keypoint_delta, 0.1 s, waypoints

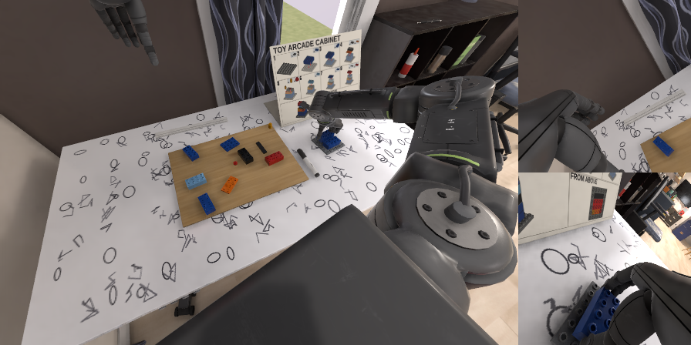R 263 536 566, -1 100 0, 83 1 55, 57, tips 12 6 105, 19 77 106, 4 76 105, -8 35 47, -18 35 43. L -212 160 397, 0 100 0, 55 0 -84, 81, tips 13 10 103, 18 -89 104, 3 -90 105, -11 -90 102, -24 -88 86. Base. Head -33 55. Camera 1280, 0 82 58, 100 0 0

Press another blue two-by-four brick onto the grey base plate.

R500500500512500508488500493t503542488i499482499m500473494r500499500l500499501 L500500500500501501500501501
